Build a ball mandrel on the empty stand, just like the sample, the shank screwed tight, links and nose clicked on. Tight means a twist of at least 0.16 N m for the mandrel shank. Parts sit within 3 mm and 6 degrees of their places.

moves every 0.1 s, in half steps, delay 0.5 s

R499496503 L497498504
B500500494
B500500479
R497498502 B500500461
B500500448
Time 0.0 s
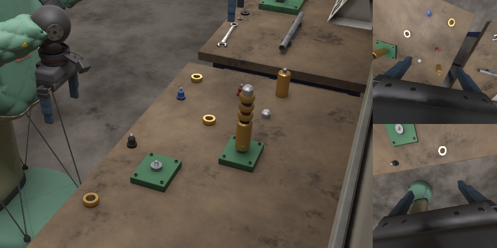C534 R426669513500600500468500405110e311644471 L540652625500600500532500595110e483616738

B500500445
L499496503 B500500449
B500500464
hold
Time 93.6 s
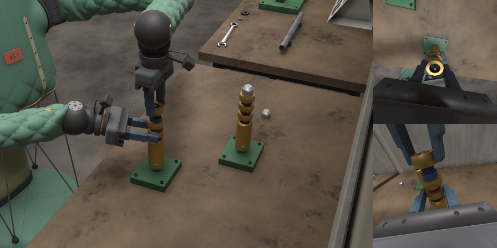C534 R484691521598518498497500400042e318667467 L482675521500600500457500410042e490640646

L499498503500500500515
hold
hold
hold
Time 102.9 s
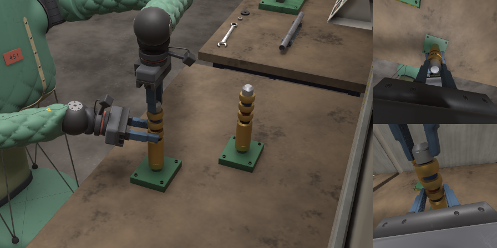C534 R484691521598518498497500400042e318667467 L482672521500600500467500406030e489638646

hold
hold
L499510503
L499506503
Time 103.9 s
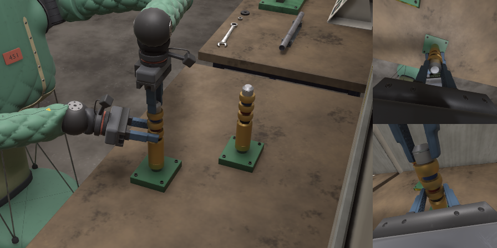C534 R484691521598518498498500400042e318667467 L482673521500600500466500406030e489639646

L497492504
L497496504500500500515
hold
hold
L499498503
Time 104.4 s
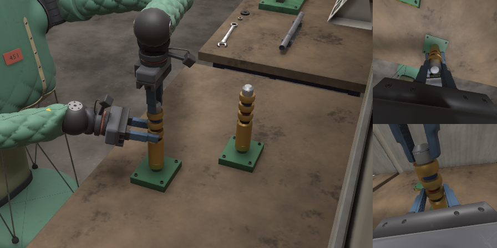C534 R484691521598518498498500400042e318667467 L482673521500600500466500406030e489639646

hold
hold
hold
R499506503
R499502503
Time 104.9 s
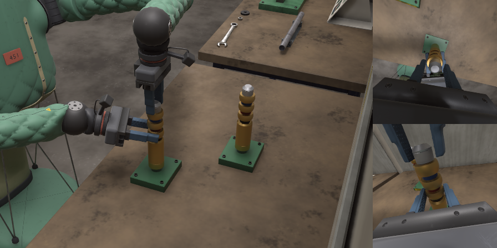C534 R484691521598518498497500400042e318667467 L482672521500600500466500406045e489639646

R499498503
R499494503498502501500
R499490503
R497488504499500498500
R497488504
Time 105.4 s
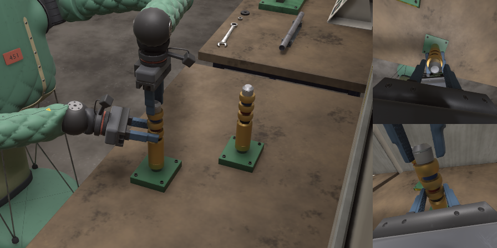C534 R484691521598519498497500400042e318667467 L482673521500600500466500406045e489639646

hold
hold
R497492504
R499496503499500498522
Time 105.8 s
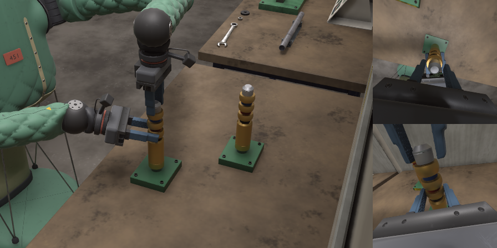C534 R484691521598520497497500400042e318666467 L482673521500600500466500406045e489639646

R499498503
hold
hold
R497500502 L501496502
R481496504 L499480503
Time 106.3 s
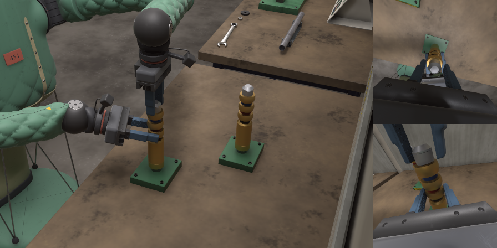C534 R484691521598519497497500400042e318666467 L482673521500600500466500406045e489639646

R462490505 L499458503e485486485
R437484506 L497430504e479472482
R417478507 L498412505e474468478
R409478505 L498404505e470466475
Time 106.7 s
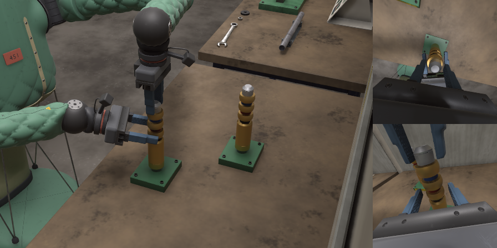C534 R484691521598519497497500400064e318667467 L482673521500600500466500406045e489639646

R414480507 L500410504e469468474
R434482505 L501426502
R456488504 L501452502
R480494504 L502476503
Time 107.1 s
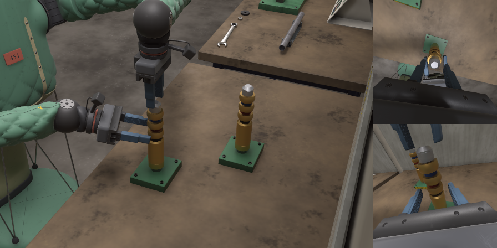C534 R475690521598519497497500400064e306667468 L482663521500600500466500406045e486632645

R493496504
hold
hold
hold
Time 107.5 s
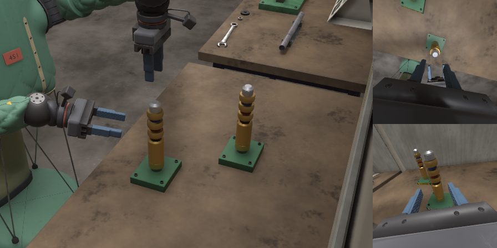C534 R459686522598519497497500400064e291668469 L482647521500600500466500406045e482626643

hold
L497496504
hold
hold
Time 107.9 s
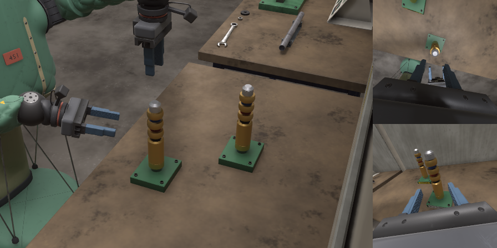C534 R458686522598519497497500400064e290668470 L482645521500600500466500406045e482625643

hold
hold
hold
hold
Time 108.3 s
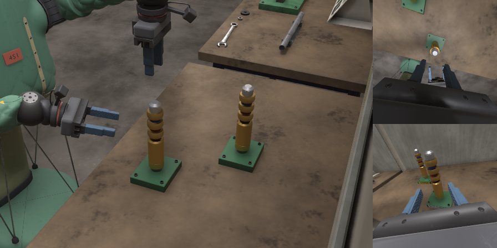C534 R457686522598519497497500400064e290668470 L482645521500600500466500406045e482625643

hold
hold
hold
hold
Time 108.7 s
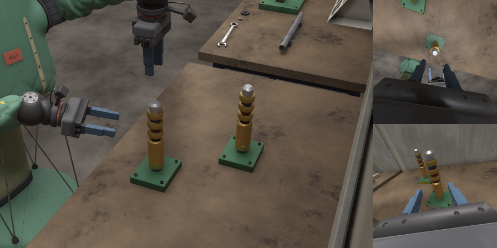C534 R457686522598519497497500400064e290668470 L482645521500600500466500406045e482625643

hold
hold
hold
hold
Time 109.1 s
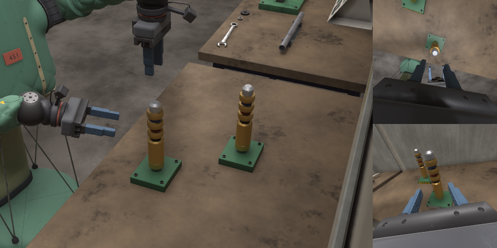C534 R457686522598519497497500400064e290668470 L482645521500600500466500406045e482625643

done
